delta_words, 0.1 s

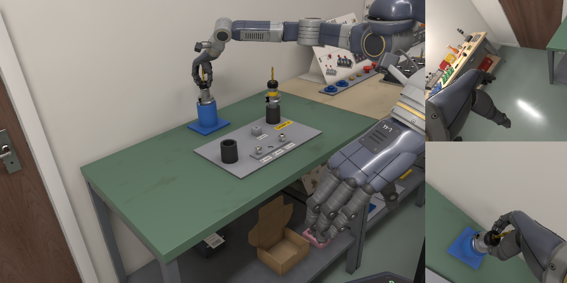R -79 467 1334, 0 100 -1, -72 1 70, 34, tips 15 21 124, 24 70 125, 7 69 125, -10 43 56, -22 42 51. L 159 332 374, 0 100 0, 97 0 22, 96, tips 15 12 123, 21 -106 124, 4 -106 125, -13 -107 122, -28 -104 102. Base. Camera 660, -5 48 88, 100 9 0

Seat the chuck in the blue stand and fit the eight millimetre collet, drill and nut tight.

R up 1 cw 26 close 15t503524493i498487497m499488496r500500500l501499500 L right 0 tipaway 0
